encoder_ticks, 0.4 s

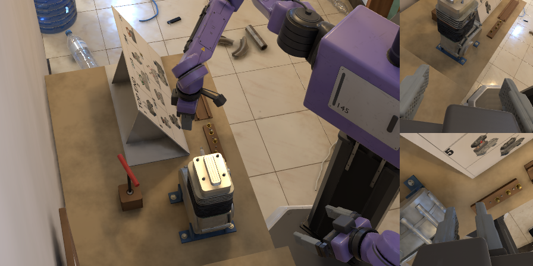R joints 105 120 55 136 40 96 -131, 270 -424 191, 0 0 -100, -85 -53 0, 25. L joints 105 64 69 124 -29 -51 -49, 395 63 365, -10 -80 -59, -99 13 0, 94. Torso joints 841. Base. Camera 1100 268 1592, -47 -37 -80, -66 75 5
3239,3416,2671,3593,2498,3141,557,25,3238,2780,2837,3459,1722,1463,1485,94,841,0,0,2048

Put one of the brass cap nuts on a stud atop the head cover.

3185,3421,2492,3598,2402,2942,532,25,3239,2780,2837,3459,1723,1463,1486,94,840,0,0,2048
